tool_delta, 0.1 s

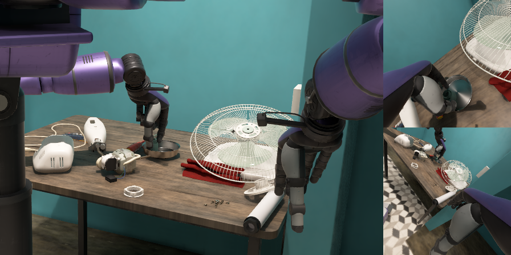R 261 494 1129, 0 100 0, 1 0 100, 168, tips 26 -19 216, 37 182 218, 7 183 219, -22 184 213, -49 181 180. L -114 594 1907, 0 100 0, -36 0 -93, 33, tips 26 -41 218, 26 -123 219, 11 -76 127, -17 -71 116, -37 -69 103. Camera 1406, 1 27 96, 100 -5 0

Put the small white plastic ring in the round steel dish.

R500500500t500500500i500500500m500500500r500500500l500500500 L501500486500500500499t500500500i500501500m500500503r500500500l501500501
